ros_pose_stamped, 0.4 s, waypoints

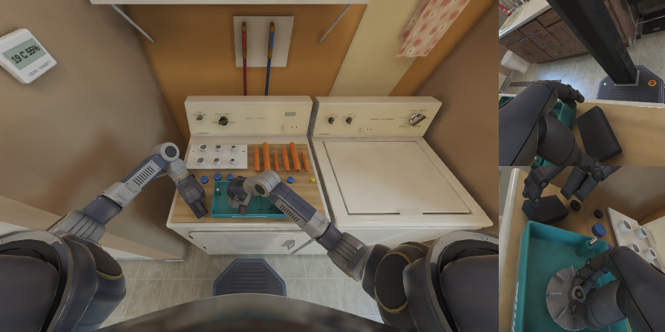R 405 52 962, 0 0 -100, 50 87 0, 15, tips 16 32 124, 24 62 125, 7 62 125, -10 43 56, -22 42 51. L 367 225 983, 0 0 -100, 78 63 0, 89, tips 15 5 125, 24 -99 126, 6 -99 125, -10 -40 66, -21 -39 60. Base. Head 0 55. Camera 106 1 1628, 57 0 -82, 0 -100 0
right_pose: {position: {x: 0.4047, y: 0.0520, z: 0.9622}, orientation: {x: 0.259, y: 0.966, z: -0.002, w: 0.001}}
right_gripper: {position: 0.0153}
right_thumb: {thumb_x: 0.0155, thumb_y: 0.0319, thumb_z: 0.1238}
right_index: {index_x: 0.0242, index_y: 0.0620, index_z: 0.1254}
right_middle: {middle_x: 0.0065, middle_y: 0.0625, middle_z: 0.1245}
right_ring: {ring_x: -0.0099, ring_y: 0.0433, ring_z: 0.0558}
right_little: {little_x: -0.0218, little_y: 0.0418, little_z: 0.0511}
left_pose: {position: {x: 0.3673, y: 0.2251, z: 0.9833}, orientation: {x: -0.429, y: -0.903, z: -0.001, w: 0.001}}
left_gripper: {position: 0.0892}
left_thumb: {thumb_x: 0.0150, thumb_y: 0.0054, thumb_z: 0.1245}
left_index: {index_x: 0.0240, index_y: -0.0989, index_z: 0.1255}
left_middle: {middle_x: 0.0059, middle_y: -0.0987, middle_z: 0.1253}
left_ring: {ring_x: -0.0098, ring_y: -0.0402, ring_z: 0.0662}
left_little: {little_x: -0.0209, little_y: -0.0391, little_z: 0.0601}
base: {forward: 0.0000, left: 0.0000, turn_left: 0.000}
head: {pan: 0.000, tilt: 0.959}

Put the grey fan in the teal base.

right_pose: {position: {x: 0.4048, y: 0.0524, z: 0.9525}, orientation: {x: 0.259, y: 0.966, z: -0.001, w: 0.001}}
right_gripper: {position: 0.0003}
right_thumb: {thumb_x: 0.0173, thumb_y: 0.0510, thumb_z: 0.1169}
right_index: {index_x: 0.0216, index_y: 0.0519, index_z: 0.1213}
right_middle: {middle_x: 0.0061, middle_y: 0.0531, middle_z: 0.1207}
right_ring: {ring_x: -0.0100, ring_y: 0.0435, ring_z: 0.0556}
right_little: {little_x: -0.0212, little_y: 0.0410, little_z: 0.0519}
left_pose: {position: {x: 0.3674, y: 0.2250, z: 0.9834}, orientation: {x: -0.429, y: -0.903, z: -0.001, w: 0.001}}
left_thumb: {thumb_x: 0.0151, thumb_y: 0.0049, thumb_z: 0.1244}
left_index: {index_x: 0.0242, index_y: -0.0985, index_z: 0.1253}
left_middle: {middle_x: 0.0059, middle_y: -0.0985, middle_z: 0.1258}
left_ring: {ring_x: -0.0099, ring_y: -0.0406, ring_z: 0.0664}
left_little: {little_x: -0.0207, little_y: -0.0391, little_z: 0.0601}
base: {forward: 0.0001, left: -0.0001, turn_left: 0.000}
head: {pan: -0.002, tilt: 0.959}
